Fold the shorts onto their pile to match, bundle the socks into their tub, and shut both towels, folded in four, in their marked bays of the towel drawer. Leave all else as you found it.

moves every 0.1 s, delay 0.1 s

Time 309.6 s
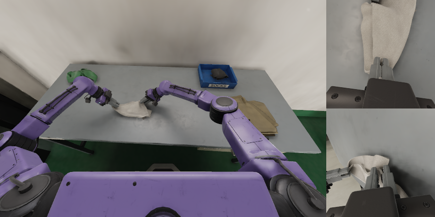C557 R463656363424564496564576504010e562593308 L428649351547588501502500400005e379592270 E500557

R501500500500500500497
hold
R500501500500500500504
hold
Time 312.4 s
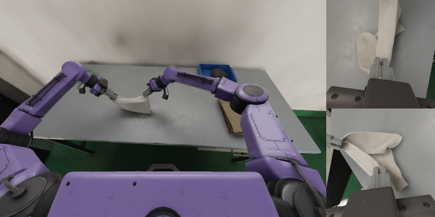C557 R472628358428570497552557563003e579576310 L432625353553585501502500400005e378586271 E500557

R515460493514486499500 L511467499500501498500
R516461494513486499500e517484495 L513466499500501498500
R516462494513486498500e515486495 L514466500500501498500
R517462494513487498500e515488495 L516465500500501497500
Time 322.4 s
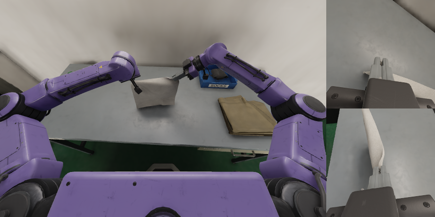C557 R515606362426567506499490599003e610575295 L459603363486579560593489536004e393571292 E500557

R500519477498500500500 L499520477494494500500e498505499
R501519476498500500500 L500520476494495500500
R501519475498499500500 L500519475494495500500
R501518474497500500500e511507489 L500519475495495501500
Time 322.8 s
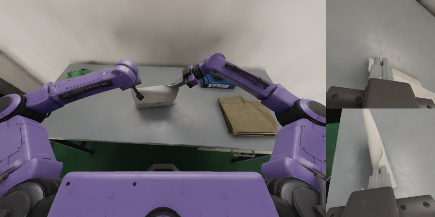C557 R515612354426567505499492600003e614577292 L459610355483582554590491542004e393572292 E500557

R500517474e510509489 L500518474495495500500
R500518473498500500500 L500517474495495500500
R499518473498499500500 L500516473494495500500
R499517472 L500516472494495500500
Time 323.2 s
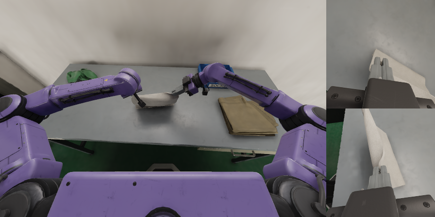C557 R515618345426567503499494600003e618580288 L459616347480585549588493547004e392572291 E500557

R500516472497500500500 L500516472494495500500e500501500
R500515470 L500516471494494500500e500502501
R500514470497500500500 L500514471494494500500
R499513469 L500513469495495500500
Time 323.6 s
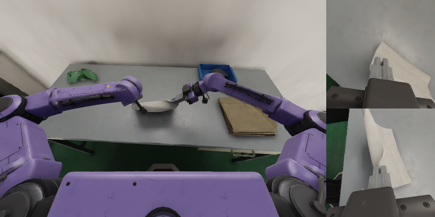C557 R515623336426567501499497600003e621581283 L460621337478588542585496552004e392572291 E500557

R499512470498499500500 L500512470495495500500
R500508478498500500500 L499509478
R500504488
L500501496
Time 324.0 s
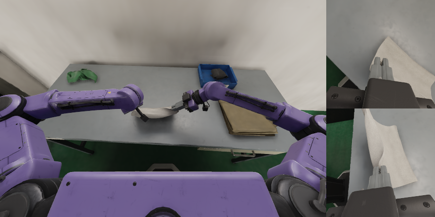C557 R515626328426567500499499600003e624581280 L459624329476590537583498556004e391571291 E500557

L500500499499499501500
hold
L500500500
hold
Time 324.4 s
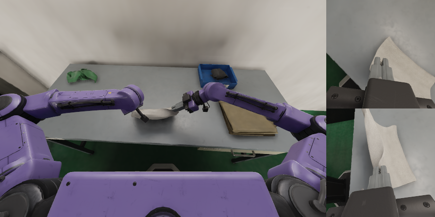C557 R515627328426567500499499600003e624581280 L459624329476590537583499556004e392571291 E500557

hold
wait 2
R500481506 L499482506504503500500e495497496
R500462512501500500500 L499463512507507500500e494492494
R499448519503500500500 L499450518510510500500
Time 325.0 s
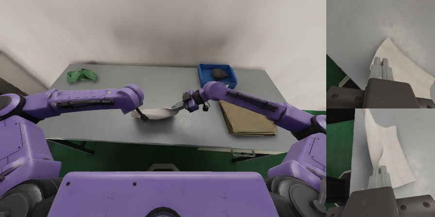C557 R515622330426567500499499600003e623579280 L459619331477589540584498554004e391570290 E500557

R499446522e493485511 L499447522511510500500
R499450525503499500500 L499450525512510501500
R500453529503499500500 L500453528512511501500
R501458531503500500500 L500457530512511501500e495498495
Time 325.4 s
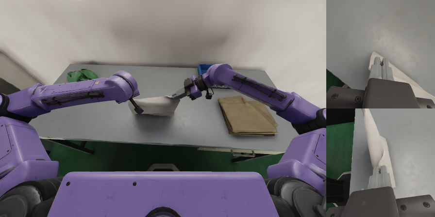C557 R515605338426567502498495600003e621575285 L459603338482583554590492543004e389566288 E500557

R501462531503500500500 L500461532512511500500e496504496
R500466532503500500500 L499466533512511500500
R499470534503500500500 L499471536512511500500
R499475539504501499500 L499475540511509500500
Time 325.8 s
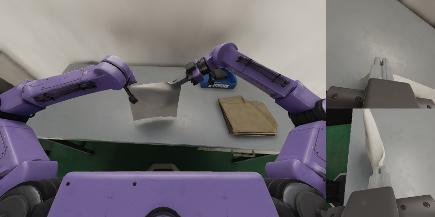C557 R515593348426567504498492600003e616570290 L459591349489575565595488530004e388567287 E500557

R500480546505501499500 L500478546509507500500
R500483554507501499500e471494524 L500481553507506499500e509508510
R500485560507501499500e465495526 L500483560506505499500e514510515
R499486563508501498500e459495528 L500486563506504499500
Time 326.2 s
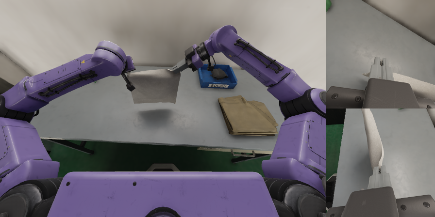C557 R514587365426567508498486599003e606568298 L459584366494569572596485522004e391569290 E500557

R500487562508501498500 L500489562506503499500
R500490553508501498500 L500491553506503499500
R501494541508501498500 L500494541505504500500
R501501524 L500500523504503500500
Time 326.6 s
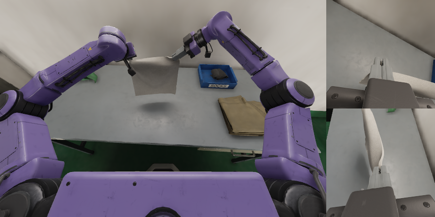C557 R514584383428568513498479598003e593566305 L459581384497565576597484518004e397570295 E500557

R502507510504501499500 L501507509503502500500
R502514499 L501514497e495510497
R502518491 L501517491e493510495
R501518484499500501500 L501518484499500501500e492508494
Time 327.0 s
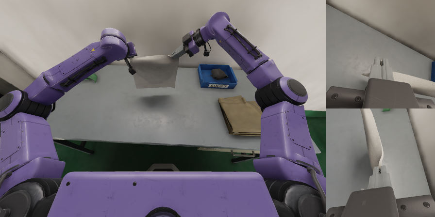C557 R514587385428568516498476597003e593567305 L459584385498563578597483516004e396572295 E500557

R501516479497500502500 L501517478498499501500
R501514473495499502500 L500515472497498502500
R501513469495499502500 L501514468497498502500
R501512468495499502500 L500513467496498502500
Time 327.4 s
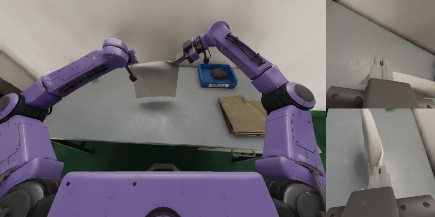C557 R514591377427567513499479598003e600570302 L459589377496565576597485518004e393572292 E500557

R501511468495499501500 L500512467495498501500
R501509467495499501500 L500510468495497500500
R500509467495500500500 L500509468495497499500
R500509466495500500500e519504486 L500508467496497499500e492503493
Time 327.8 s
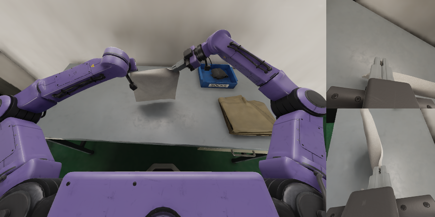C557 R515595366426566509499485599003e607571297 L459592367493568573597486522004e390571289 E500557

R501508467495500500500e517505487 L499507468496498499500e492503493
R501505476 L500505477e495503496
L499503488498499500500e498501498
hold
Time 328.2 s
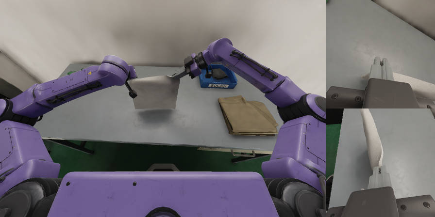C557 R515597358426567507499488599003e612573294 L459595358493571570596486524004e388572288 E500557

hold
L500500501
hold
hold
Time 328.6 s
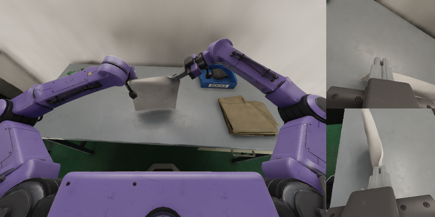C557 R515597358426567507499489599003e612573294 L459595358493571570596486524004e389572288 E500557

hold
hold
hold
hold
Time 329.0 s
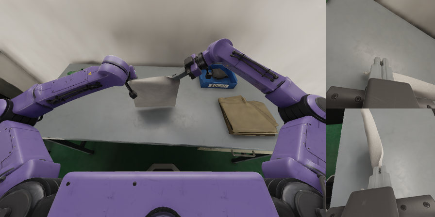C557 R515597358426567507499489599003e612573294 L459595358493571570596486524004e389572288 E500557

hold
hold
hold
hold
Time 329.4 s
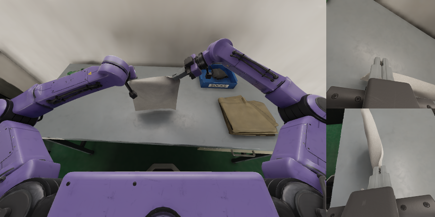C557 R515597358426567507499489599003e612573294 L459595358493571570596486524004e388572288 E500557

hold
hold
hold
hold
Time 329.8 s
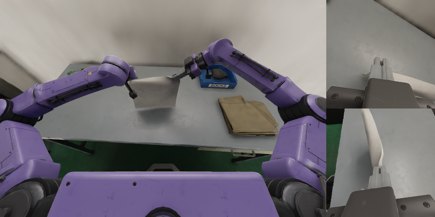C557 R515597358426567507499489599003e612573294 L459595358493571570596486524004e388572288 E500557

hold
hold
hold
hold
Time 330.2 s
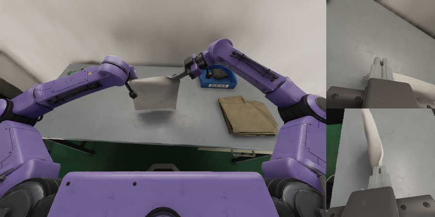C557 R515597358426567507499489599003e612573294 L459595358493571570596486524004e389572288 E500557

hold
hold
hold
hold
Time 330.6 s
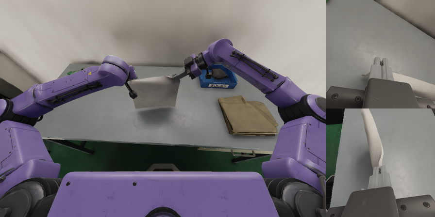C557 R515597358426567507499489599003e612573294 L459595358493571570596486524004e389572288 E500557

hold
hold
hold
hold
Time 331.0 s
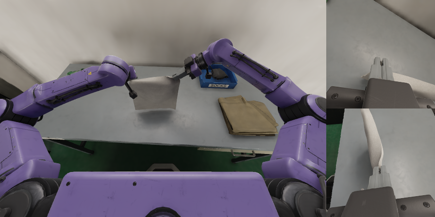C557 R515597358426567507499489599003e612573294 L459595358493571570596486524004e389572288 E500557

R500500517 L500500517
R499501533 L501500534
R499501546 L501499546
R499503548 L500500549e517505515
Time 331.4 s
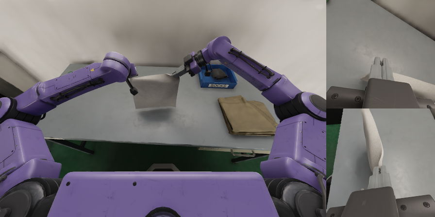C557 R515597366426567506498489599003e606572298 L459595367492571570596486525004e391572291 E500557

R499503547e464501522 L500501547e516506514
R500503544e462502521 L499503543e519507515
R500506539 L500506538
R500509532 L499509532
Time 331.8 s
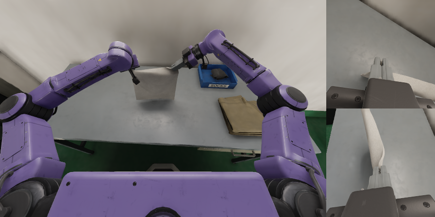C557 R514598381426567506498489599003e594573305 L459596381492571570596486525004e397574296 E500557

R500513516 L500512517
R500514499 L500513499
R500513481 L500512480
R501512468 L500512467e485507488
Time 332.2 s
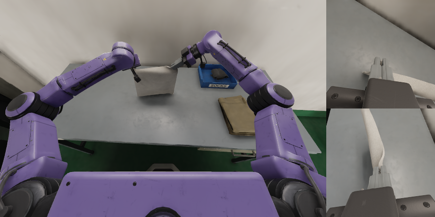C557 R514603383426567507499489599003e593574305 L459600383493571570596486524004e398576295 E500557

R501511462e534507483 L499513462499499501500
R502512461e533508481 L499514463497498501500
R501513462498499500500e528509482 L499513464496497502500
R501512463 L500513464495496502500
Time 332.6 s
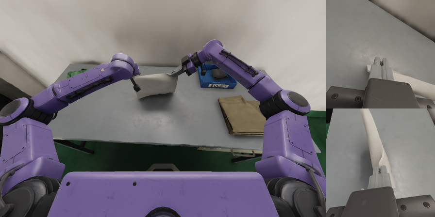C557 R515607371426567507499489599003e604577300 L459604372491572569596487526004e393578292 E500557

R501512462497499500500 L500512463495496503500
R501511461 L500512463495496503500
R501511460 L499512462496496503500
R501511461498500500500 L499511463496496502500
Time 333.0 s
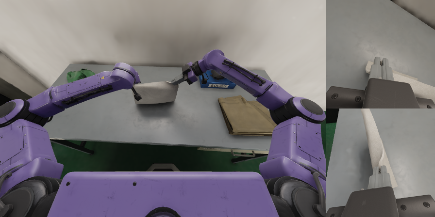C557 R515611358426567505499491600003e611578294 L459608360487575565595491530004e391576290 E500557

R501508472 L500508473e497500497
L500504485
R500502495
L499501500499499501500
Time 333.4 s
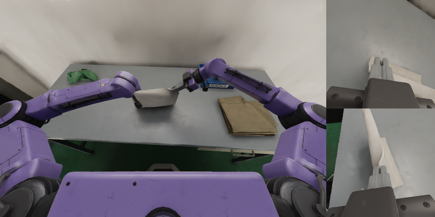C557 R515613352426567505499492600003e615578290 L459610353485576563594492532004e390577289 E500557

hold
hold
hold
hold
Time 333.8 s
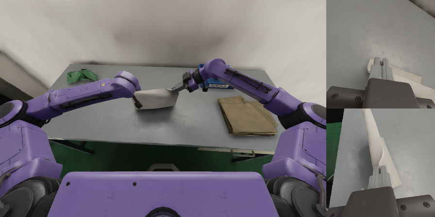C557 R515613351426567505499492600003e615578290 L459611353484576563594493533004e390577290 E500557

hold
hold
R500501498e500503500 L500501498
R501507489499500499500e504507495 L500507488497496499500
R501515478498500499500e509507490 L499514476493493499500
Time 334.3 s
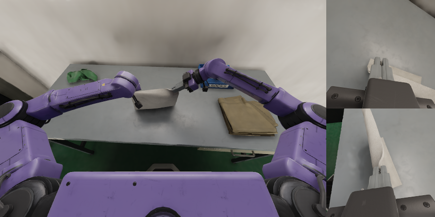C557 R515613351426567505499492600003e616579290 L459611352484576562594493533004e390577289 E500557

R501520469497500500500 L499519468490490498500
R500522465496500500500 L499522464489489498500
R500522463496500500500 L499523463489488498500
R499521463496499500500 L499524463489488498500
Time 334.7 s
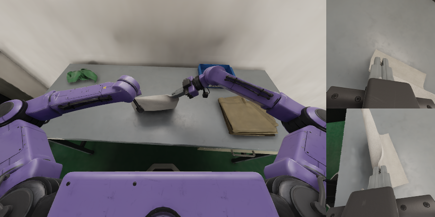C557 R515619342426567503499495600003e620580285 L459616343480583553590494543004e391575290 E500557

R499522463 L500524463488489498500e502500502
R499521465497500500500e511506484 L500522465489489498500
R500515474497500500500 L500516475492492499500
R500508485
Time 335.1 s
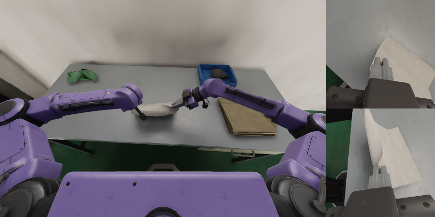C557 R515627330426567501499498600003e623582280 L459625331476589539584498554004e391576290 E500557

hold
hold
L500500500
hold
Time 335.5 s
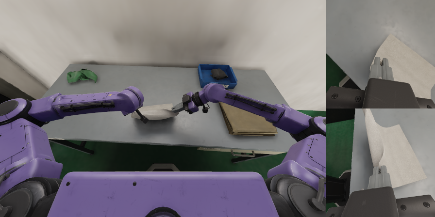C557 R515628327426567499499499600003e624582279 L459626329476590537583499556004e391576290 E500557

hold
hold
R499505507495502497500 L499506504499498499500
R499511513489505493500 L498511508499497499500
R499515518485507491500 L497516511498495499500
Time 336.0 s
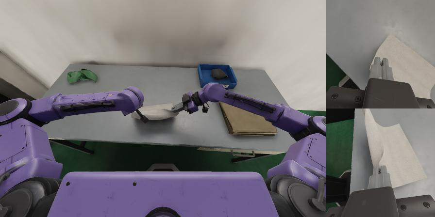C557 R515629329428569498500504600003e622582282 L459627330476590536582499557004e391577291 E500557

R498516520484508490500 L497518512498495499500
R498516519484508490500 L498518512498495499500
R499516518483508490500 L498517511499495498500
R499517517483508489500 L498517511499495498500
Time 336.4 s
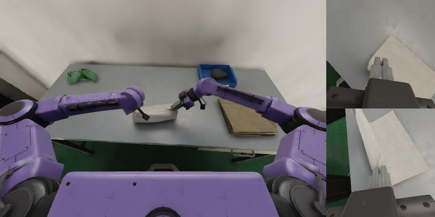C557 R514634335435576490511522597003e615581290 L458633334475591533579500562004e393579291 E500557

R499517517483508489500 L498518511499495498500
R498517518484508489500e474501522 L497519512499495499500e504512501
R497516518484509490500 L497519512499495499500e503512501
R497517518484509490500 L497518512499495499500e503511501
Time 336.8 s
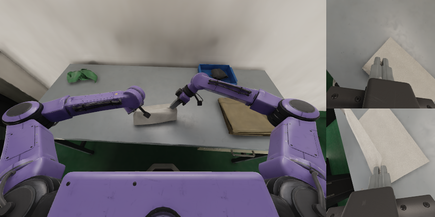C557 R513640341444580481523538590003e606581297 L457639337475592530575499566004e394582292 E500557

R497517518483508490500 L497517512499495499500e504508502
R497516519483508490500 L497516512499494499500e504509502
R497515519484508490500 L497516512499494499500
R497515519484508490500 L497517512499495498500
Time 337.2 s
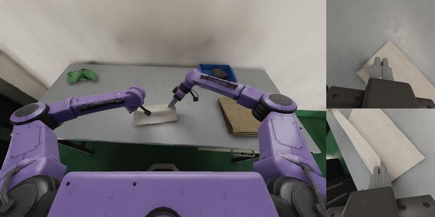C557 R512645347451582470536551578003e595581304 L456644341474593527571499571004e395585293 E500557

R498514517485508490500 L497516511499495498500
R499510512489506493500 L498512508
hold
R500502502
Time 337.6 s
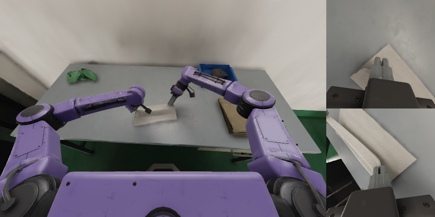C557 R512648352455581462546557568003e584582308 L456649344474593525568499573004e397587293 E500557

hold
hold
hold
hold
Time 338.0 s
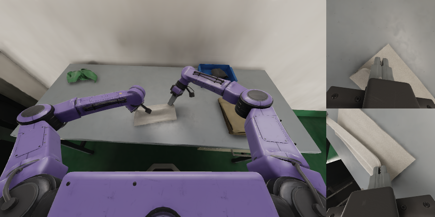C557 R511649352455581462546557568003e584583308 L455649345474593525568499573004e396587293 E500557

R500505504499500499500 L498505504499499500500
R501510509498500499500 L497510507499499499500
R501515512497501499500 L496514510498498499500
R501516514497501499500 L496515511499498498500
